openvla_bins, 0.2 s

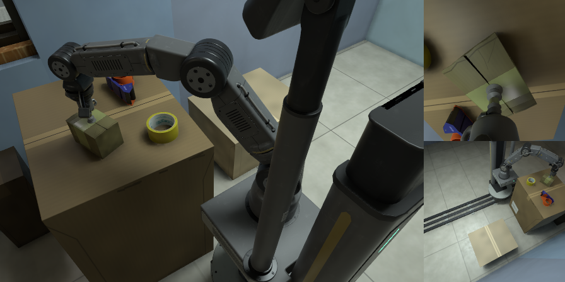R -345 -56 897, 0 70 72, -82 41 -39, 40. Base. Camera 1410, 0 -70 -72

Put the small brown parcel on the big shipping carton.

128 124 124 128 128 128 255 128 128 128
